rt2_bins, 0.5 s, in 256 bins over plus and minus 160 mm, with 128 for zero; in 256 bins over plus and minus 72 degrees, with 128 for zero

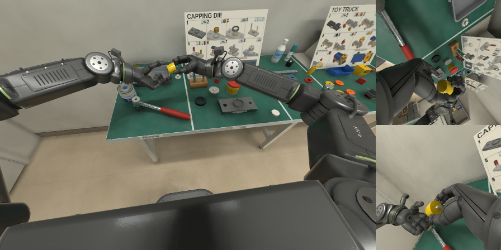R 553 -17 203, -18 97 -17, 98 18 0, 27, tips 12 19 104, 20 59 106, 5 58 105, -9 36 47, -18 35 42. L 549 16 196, 20 -96 21, -3 21 98, 32, tips 13 -9 104, 13 -71 106, 6 -36 62, -8 -34 55, -18 -33 50. Base. Camera 124 -9 476, 54 -7 -84, -13 -99 0

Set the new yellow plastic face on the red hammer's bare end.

0 128 128 128 128 128 128 216 128 128 128 128 128 128 128 128 128 128 128 128 128 128 128 130 118 130 128 128 128 160 128 127 128 128 129 128 128 127 128 128 128 128 128 128 128 128 128 128
